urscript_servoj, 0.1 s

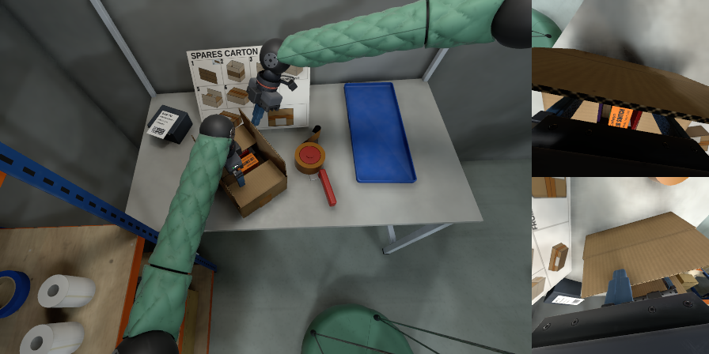R joints 77 28 -101 72 110 -56 -58, 898 -56 185, -9 45 -89, -100 -6 7, 0. L joints 45 22 -56 81 47 -94 -42, 828 83 106, 0 0 -100, 100 4 0, 110. Torso joints 916. Base. Camera 414 157 845, 40 -19 -90, -52 -85 -6
servoj([1.3499, 0.4866, -1.7641, 1.2561, 1.9278, -0.9840, -1.0168]) # right
rq_move(255) # right
servoj([0.7778, 0.3849, -0.9811, 1.4203, 0.8175, -1.6345, -0.7412]) # left
rq_move(1) # left
set_torso([0.916])
set_base([0.000, 0.000, 0.0000])

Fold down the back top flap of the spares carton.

servoj([1.3286, 0.4839, -1.7395, 1.2504, 1.9750, -0.9547, -1.0494]) # right
rq_move(254) # right
servoj([0.7776, 0.3848, -0.9806, 1.4216, 0.8173, -1.6319, -0.7419]) # left
rq_move(0) # left
set_torso([0.914])
set_base([0.000, 0.000, 0.0001])
